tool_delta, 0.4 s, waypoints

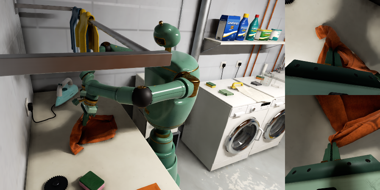R -318 667 1140, -1 100 -1, -21 -1 -98, 3. L -265 617 861, -26 96 -12, -50 -3 86, 3. Base. Camera 1638, 4 44 90, 100 -9 0

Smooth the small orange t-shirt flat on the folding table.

R542471482501501505498 L442491458502486500497 B500500500
